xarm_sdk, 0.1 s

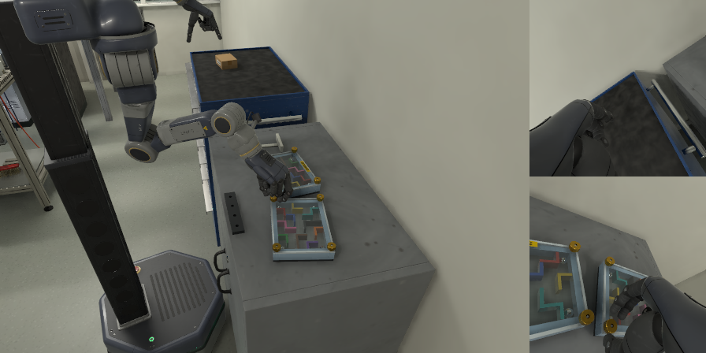R 352 -360 57, 0 0 -100, 65 -76 0, 27, tips 15 26 124, 23 68 125, 6 68 125, -10 40 66, -21 39 59. L 402 292 302, 0 0 -100, -99 12 0, 71, tips 15 12 123, 15 -104 124, 6 -44 74, -10 -41 66, -21 -39 60. Base. Camera 17 -979 643, 36 72 -60, 90 -44 0
right.set_servo_cartesian([351.6, -359.9, 57.4, 180.0, 0.0, 40.6])
right.set_gripper_position(238)
right.move_thumb(15.2, 26.5, 123.7)
right.move_index(23.3, 68.5, 125.1)
right.move_middle(6.3, 68.2, 125.1)
right.move_ring(-9.7, 40.3, 65.8)
right.move_little(-21.2, 39.2, 59.1)
left.set_servo_cartesian([402.0, 292.1, 302.1, 179.8, -0.1, -96.9])
left.set_gripper_position(631)
left.move_thumb(15.0, 12.4, 122.8)
left.move_index(15.0, -104.1, 124.2)
left.move_middle(6.2, -43.6, 74.4)
left.move_ring(-10.3, -40.5, 66.0)
left.move_little(-21.2, -39.3, 59.9)
base.move(0.0, 0.0, 0.0)

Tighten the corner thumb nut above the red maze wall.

right.set_servo_cartesian([351.5, -360.0, 51.4, 180.0, -0.1, 40.5])
right.set_gripper_position(223)
right.move_thumb(15.2, 28.1, 123.6)
right.move_index(23.3, 66.9, 124.5)
right.move_middle(6.3, 66.1, 124.5)
right.move_ring(-10.3, 40.5, 65.8)
right.move_little(-21.1, 39.7, 59.4)
left.set_servo_cartesian([402.0, 292.2, 302.0, 179.8, 0.0, -96.9])
left.set_gripper_position(630)
left.move_thumb(15.0, 12.5, 123.4)
left.move_index(15.0, -105.8, 124.3)
left.move_middle(6.2, -43.7, 74.7)
left.move_ring(-9.5, -40.8, 66.0)
left.move_little(-21.3, -39.3, 59.6)
base.move(0.0, 0.1, 0.0)
